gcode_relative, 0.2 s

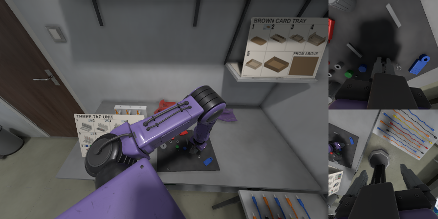R 392 -161 492, 0 0 -100, 0 -100 0, 94. L 481 233 27, 0 0 -100, 11 -99 0, 13. Base. Head 53 45. Camera 99 65 783, 42 56 -71, 80 -60 0

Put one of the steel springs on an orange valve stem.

T2 G91 G1 X1.6 Y19.6 Z35.9 A0.0 B0.1 C0.5 S7.1
